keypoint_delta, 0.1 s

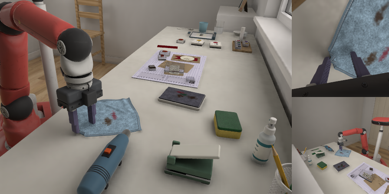R -160 375 533, 0 100 0, 60 0 80, 47. Camera 1134, 2 47 88, 100 -3 0

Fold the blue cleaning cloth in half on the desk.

R496483495511500494489500507
